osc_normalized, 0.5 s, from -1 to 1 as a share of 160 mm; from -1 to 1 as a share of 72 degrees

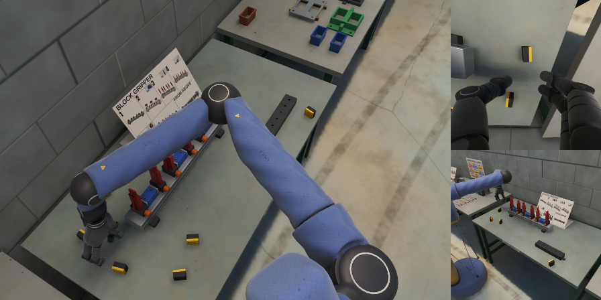R 718 112 147, 0 14 -99, -42 90 13, 53, tips 0 -38 177, 15 37 178, -15 37 178. Base. Camera 107 147 1379, 41 -40 -82, -70 -71 0

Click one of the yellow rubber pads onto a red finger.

[-0.232, -0.012, -0.389, -0.109, -0.003, 0.091, 0.31, 0.000, 0.000, 0.000, 0.000, 0.000, 0.000, 0.000, 0.000, 0.000, -0.001, -0.002, -0.001]
